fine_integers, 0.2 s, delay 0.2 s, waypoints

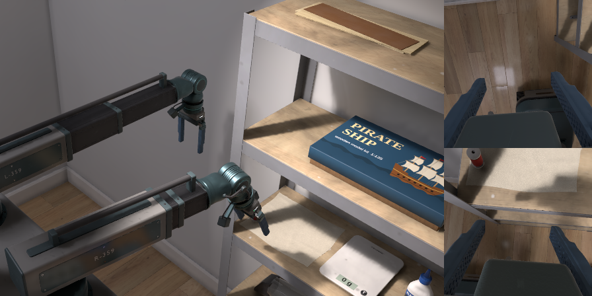R 623 -244 949, 45 0 -89, 0 -100 0, 80. L 793 170 922, 0 0 -100, 0 -100 0, 80. Camera -325 -895 1993, 63 52 -57, 67 -74 7
62319,-24449,94856,30538,-16,7309,8000,79333,16955,92240,31413,1,-33,8000

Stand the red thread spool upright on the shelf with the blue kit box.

62234,-24411,93936,30543,-17,7305,8000,79358,17033,91348,31414,0,-17,8000
